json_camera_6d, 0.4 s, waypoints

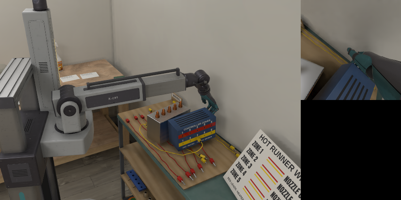R 291 66 1680, -29 90 33, 83 6 56, 0, tips 64 96 80, 24 86 109, 5 93 116, -14 87 111, -45 71 95. Base. Camera 1884, 1 -88 -48
{"arm": {"position": [0.291, 0.066, 1.680], "rotation": [-0.483, -0.431, 0.762, 0.826, 0.063, 0.560], "gripper": 0.000, "thumb": [0.064, 0.096, 0.080], "index": [0.024, 0.086, 0.109], "middle": [0.005, 0.093, 0.116], "ring": [-0.014, 0.087, 0.111], "little": [-0.045, 0.071, 0.095]}, "base": [0.000, 0.000, 0.000]}

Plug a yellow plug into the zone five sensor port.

{"arm": {"position": [0.289, 0.075, 1.687], "rotation": [-0.452, -0.434, 0.779, 0.844, 0.075, 0.532], "gripper": 0.000, "thumb": [0.064, 0.096, 0.079], "index": [0.023, 0.083, 0.109], "middle": [0.005, 0.092, 0.116], "ring": [-0.014, 0.087, 0.111], "little": [-0.034, 0.054, 0.091]}, "base": [0.000, 0.000, 0.000]}
